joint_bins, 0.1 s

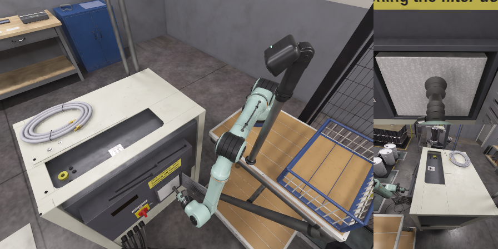R joints -104 86 2 78 -75 88 -29, 304 543 796, 99 1 -14, 5 -97 23, 40. Camera -43 747 1745, 51 -44 -74, -66 -75 0

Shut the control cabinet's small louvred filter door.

131 118 133 139 128 118 130 255
